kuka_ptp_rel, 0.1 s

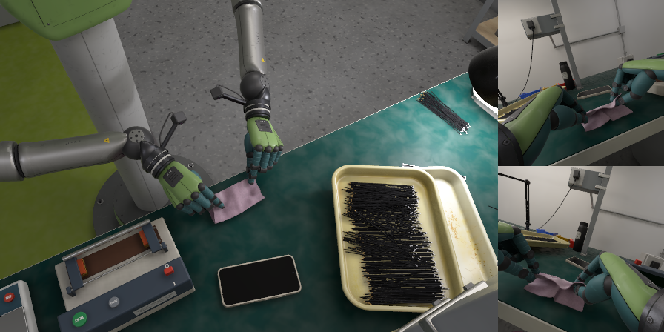R joints 17 25 -71 98 -53 -57 114, 483 3 34, 58 35 -74, 81 -19 55, 0, tips 14 36 124, 18 49 125, 6 45 63, -11 43 56, -22 42 51. L joints 1 38 -38 100 -18 -1 72, 477 105 34, 38 -57 -73, -80 20 -56, 0, tips 16 -43 126, 17 -57 127, 6 -45 63, -10 -43 56, -22 -42 51. Camera 796 -202 783, -39 37 -85, 66 75 2

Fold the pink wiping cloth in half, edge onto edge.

R: PTP_REL {A1 -0.30, A2 -0.15, A3 -0.18, A4 -0.58, A5 -1.85, A6 -0.10, A7 1.08}
L: PTP_REL {A1 -1.13, A2 -1.07, A3 1.39, A4 -0.63, A5 -0.63, A6 1.57, A7 -1.00}
L: GRIP(0.1)
